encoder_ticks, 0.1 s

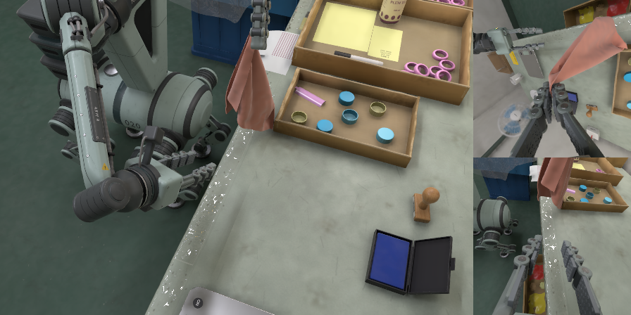R joints 144 32 136 63 46 108 -131, 498 -485 875, 19 78 -59, 97 -24 0, 37. L joints 133 -17 -101 34 -34 72 -124, 555 -308 1052, 18 -62 -76, 5 78 -62, 2. Torso joints 125. Camera 724 -877 1500, -21 56 -80, 94 35 0
3691,2410,3591,2765,2572,3274,560,37,3564,1852,896,2433,1665,2871,640,2,125

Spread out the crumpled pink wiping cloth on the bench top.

3681,2420,3601,2745,2565,3294,551,37,3558,1853,915,2434,1643,2876,513,0,125
